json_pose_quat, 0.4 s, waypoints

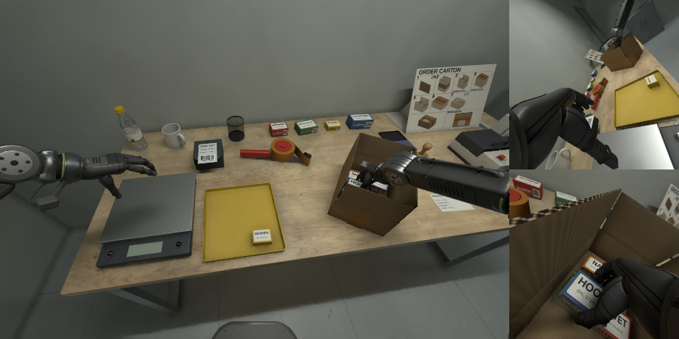R 562 -373 959, -6 26 -96, 89 -43 -17, 60, tips 13 3 104, 18 76 106, 3 76 106, -11 77 103, -22 75 92. L 439 301 1131, 15 -21 -97, -56 79 -26, 81, tips 12 10 103, 18 -89 104, 3 -90 105, -10 -90 102, -23 -88 86. Base. Head 0 49. Camera 132 0 1536, 66 0 -75, 0 -100 0
{"right": {"position": [0.562, -0.373, 0.959], "rotation": [0.127, -0.845, -0.517, -0.044], "gripper": 0.060, "thumb": [0.013, 0.003, 0.104], "index": [0.018, 0.076, 0.106], "middle": [0.003, 0.076, 0.106], "ring": [-0.011, 0.077, 0.103], "little": [-0.022, 0.075, 0.092]}, "left": {"position": [0.439, 0.301, 1.131], "rotation": [0.039, -0.299, 0.945, -0.125], "gripper": 0.081, "thumb": [0.012, 0.010, 0.103], "index": [0.018, -0.089, 0.104], "middle": [0.003, -0.090, 0.105], "ring": [-0.010, -0.090, 0.102], "little": [-0.023, -0.088, 0.086]}, "base": [0.000, 0.000, 0.000], "head": [0.000, 0.849]}

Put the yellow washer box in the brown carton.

{"right": {"position": [0.560, -0.368, 1.104], "rotation": [0.125, -0.840, -0.527, -0.038], "thumb": [0.013, 0.002, 0.105], "little": [-0.023, 0.078, 0.091]}, "left": {"position": [0.439, 0.301, 1.132], "thumb": [0.013, 0.010, 0.103], "index": [0.018, -0.089, 0.105], "middle": [0.004, -0.090, 0.105], "ring": [-0.010, -0.090, 0.103], "little": [-0.024, -0.088, 0.086]}, "head": [-0.002, 0.849]}
